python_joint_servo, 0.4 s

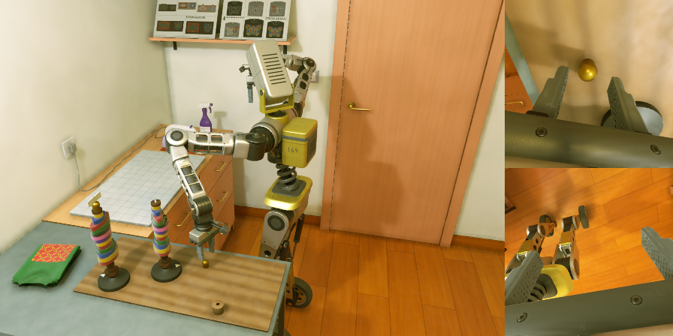R joints 1 118 36 120 -47 103 -136, 273 -298 1256, 0 0 -100, 0 -100 0, 110. L joints 101 27 114 119 96 60 22, 111 531 920, 0 0 -100, 22 98 0, 45. Torso joints 482. Base. Camera -535 1504 1894, 37 -80 -47, -91 -41 -2
right.servo_j([0.015, 2.054, 0.630, 2.092, -0.813, 1.804, -2.368])
right.gripper.move(0.110)
left.servo_j([1.761, 0.472, 1.998, 2.076, 1.675, 1.040, 0.380])
left.gripper.move(0.045)
torso.move(0.482)
base.move(0.000, 0.000, 0.000)

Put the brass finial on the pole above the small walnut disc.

left.servo_j([1.690, 0.499, 2.134, 2.016, 1.762, 0.969, 0.375])
